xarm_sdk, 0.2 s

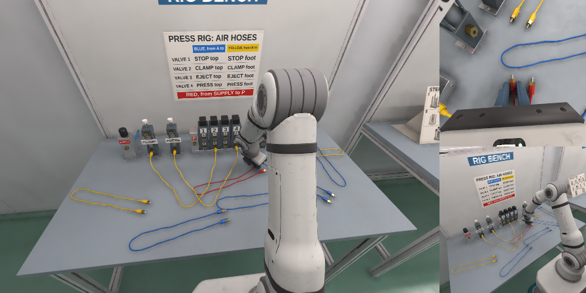R 589 -93 815, 23 -35 -91, -84 -55 0, 16. Base. Head -6 40. Camera 8 141 1431, 76 -8 -64, -10 -99 0
arm.set_servo_cartesian([589.1, -93.3, 815.1, -179.8, -24.9, -56.8])
arm.set_gripper_position(124)
base.move(0.0, 0.0, 0.0)
head.move(-5.9, 39.9)

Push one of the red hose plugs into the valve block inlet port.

arm.set_servo_cartesian([589.6, -93.1, 815.2, -179.8, -24.9, -56.8])
arm.set_gripper_position(0)
base.move(0.2, 0.0, 0.0)
head.move(-5.8, 40.0)
